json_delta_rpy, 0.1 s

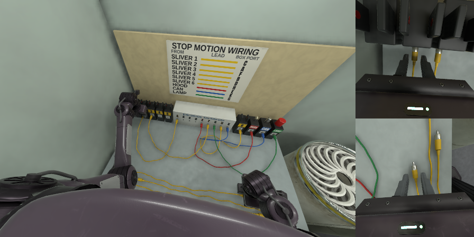R 239 -283 38, -2 -26 -97, -100 5 1, 27. L 575 329 75, 28 0 -96, -2 -100 0, 27. Base. Head 10 52. Camera 128 13 679, 61 11 -79, 17 -98 0

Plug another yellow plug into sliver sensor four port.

{"left": {"position": {"x": -6.0, "y": -0.6, "z": 9.2}, "rotation": {"roll": 0.1, "pitch": -1.8, "yaw": 1.3}}}
